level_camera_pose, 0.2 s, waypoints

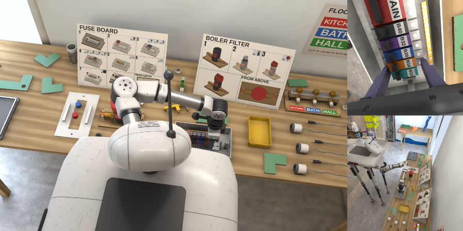R 225 1310 768, 0 100 0, 12 0 99, 62. Base. Camera 2237, 4 83 56, 100 -5 0
R556827442500600500512500599062 B500500500

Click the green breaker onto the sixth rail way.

R556826442500600500512500599062
